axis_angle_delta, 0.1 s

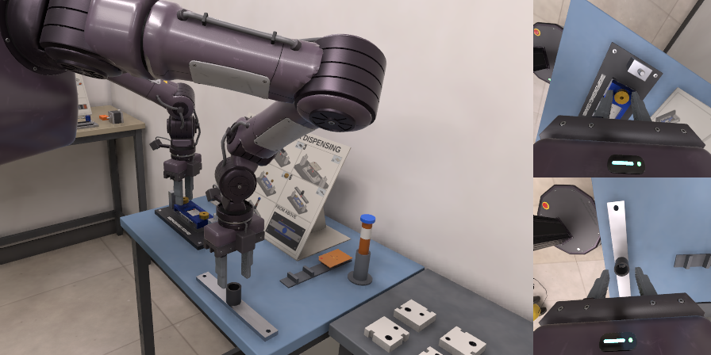R 309 -288 70, 1 0 -100, 91 -40 0, 46. L 578 35 61, 0 0 -100, 100 -1 0, 33. Base. Camera -319 -656 565, 84 41 -36, 45 -89 4

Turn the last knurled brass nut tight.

right position: 0.0 0.0 0.0
left position: 0.0 0.1 -0.1; rotation: 0.01 -0.01 1.00 28.5
base: 0.0 0.0 0.0
